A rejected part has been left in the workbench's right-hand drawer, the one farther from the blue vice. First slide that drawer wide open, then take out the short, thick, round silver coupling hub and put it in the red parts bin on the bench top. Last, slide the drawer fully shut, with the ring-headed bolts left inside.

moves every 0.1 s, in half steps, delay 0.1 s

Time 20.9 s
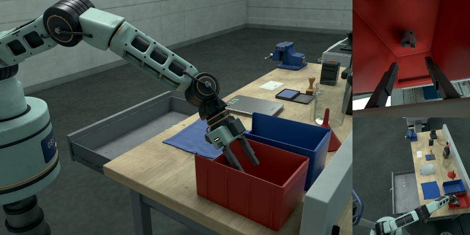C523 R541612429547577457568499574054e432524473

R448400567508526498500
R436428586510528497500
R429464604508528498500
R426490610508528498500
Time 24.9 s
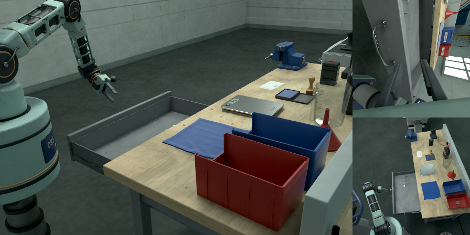C523 R424636622565545438541411479034e386527606

R483610515507500482500e476616533
R490590505505500488500
R496554500
R498524500
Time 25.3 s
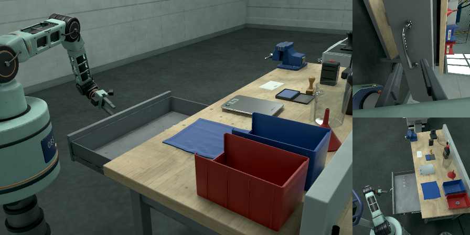C523 R421654625569539439531408475034e380548613

R500504500
hold
hold
R519510483
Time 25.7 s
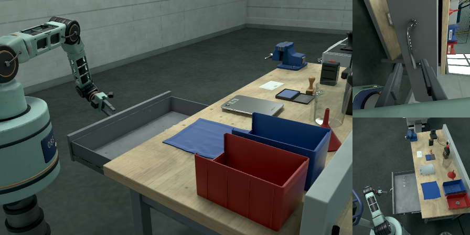C523 R420656625569539440530408475034e379551614

R538522466
R556530453
R556530453
R546526461
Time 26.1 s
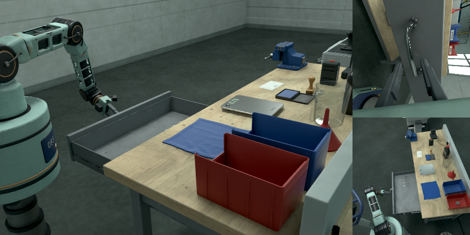C523 R427660619569539440530408475034e383552613

R534518468
R519510483
hold
hold
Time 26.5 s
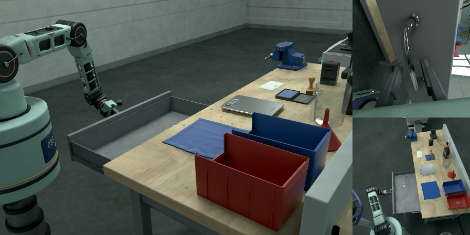C523 R433663614569539440530408475034e387554611

R500500500500500500466
hold
hold
hold
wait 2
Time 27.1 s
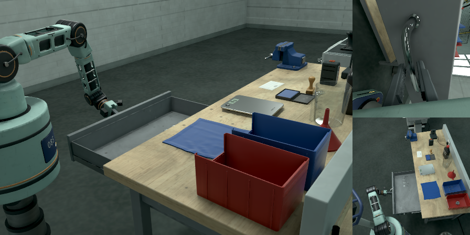C523 R433663614569539439530408475011e387554611

hold
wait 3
R515500487
R535500472
R565500448
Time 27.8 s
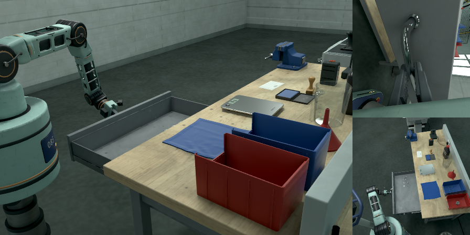C523 R434663614569539440530408475011e387554611

R588500429
R602500418e562486469
R606498416e566486464
R608498414
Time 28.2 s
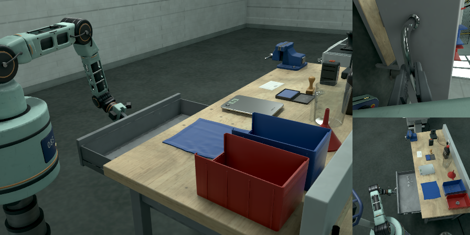C523 R448663602570539440531408475011e394551608

R609498412
R609498412
R609496412
R607496410
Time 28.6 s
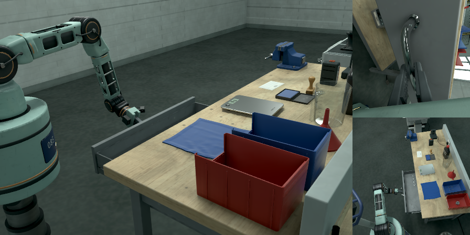C523 R466663587570540440531408475011e404550602

R605496412
R605498412
R606498414
R608498414e557512449
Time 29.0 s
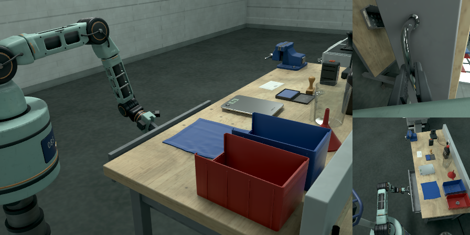C523 R485663572570539440531408475011e414550594

R606498416e559516445
R600498421
R590498429
R575498442
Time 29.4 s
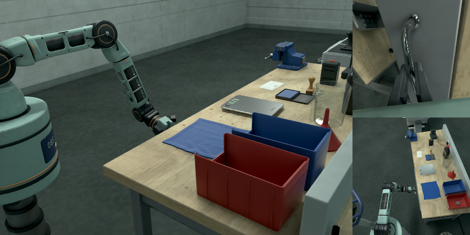C523 R503663557570539440531408475011e424552585

R560496455
R542496468
R529496478
hold
